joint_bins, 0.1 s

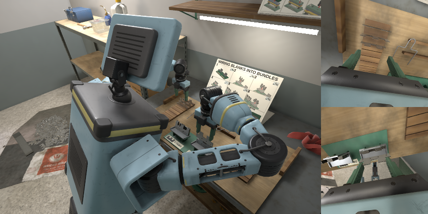R joints 120 37 -87 116 -76 96 -107, 399 -133 153, -12 -1 -99, 12 -99 0, 64. L joints 119 40 -95 90 95 -88 55, 551 233 113, -1 -1 -100, 11 -99 1, 77. Torso joints 431. Base. Camera -71 -578 800, 39 70 -60, 83 -55 -10

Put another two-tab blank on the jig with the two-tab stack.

126 127 126 128 125 126 128 126 129 129 124 128 128 132 128 179 127 128 128 128
